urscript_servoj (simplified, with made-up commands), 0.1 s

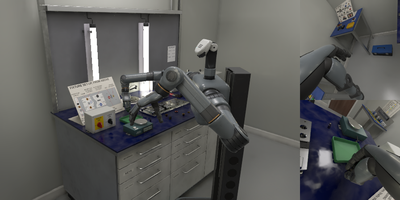R joints 61 70 -62 60 128 -88 -99, 575 -409 50, 1 2 -100, -14 99 1, 3, tips 17 38 123, 24 58 124, 6 56 124, -13 41 57. L joints -14 76 56 126 88 -98 22, 405 451 326, 0 0 -100, -100 0 0, 96, tips 17 13 122, 29 -106 123, 6 -107 125, -18 -107 121. Torso joints 639. Base. Camera 380 1399 733, 1 -95 -32, -100 -1 0
right: servoj([1.0647, 1.2198, -1.0869, 1.0516, 2.2365, -1.5381, -1.7216])
right: rq_move(248)
right: set_thumb([0.017, 0.038, 0.123])
right: set_index([0.024, 0.058, 0.124])
right: set_middle([0.006, 0.056, 0.124])
right: set_ring([-0.013, 0.041, 0.057])
left: servoj([-0.2471, 1.3244, 0.9752, 2.2027, 1.5372, -1.7053, 0.3821])
left: rq_move(0)
left: set_thumb([0.017, 0.013, 0.122])
left: set_index([0.029, -0.106, 0.123])
left: set_middle([0.006, -0.107, 0.125])
left: set_ring([-0.018, -0.107, 0.121])
set_torso([0.639])
set_base([0.000, 0.000, 0.0000])

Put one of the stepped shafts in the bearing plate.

right: servoj([1.0639, 1.2216, -1.0861, 1.0529, 2.2374, -1.5390, -1.7219])
right: rq_move(255)
right: set_thumb([0.018, 0.045, 0.120])
right: set_index([0.025, 0.053, 0.124])
right: set_middle([0.006, 0.052, 0.122])
right: set_ring([-0.013, 0.042, 0.057])
